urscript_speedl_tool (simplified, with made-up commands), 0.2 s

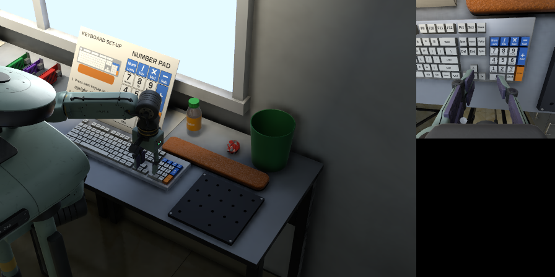R -179 1310 1398, -8 100 5, 85 9 -52, 47. Base. Camera 2169, 1 65 76, 100 -1 0

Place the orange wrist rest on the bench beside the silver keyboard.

speedl(in_tool([0.038, 0.034, -0.017, 0.00, -0.01, -0.09]), a=5)
rq_move(73)
set_base([0.000, 0.000, 0.00])
